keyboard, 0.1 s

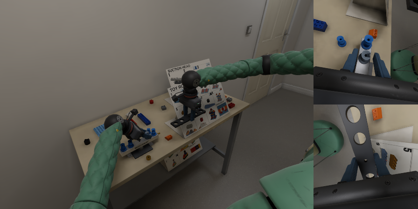R 141 513 710, 0 100 0, -57 0 82, 39. L -86 576 656, 60 68 42, 57 0 -82, 38. Base. Camera 660, -3 52 86, 100 6 0

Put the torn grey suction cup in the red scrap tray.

R> x39 L> x38
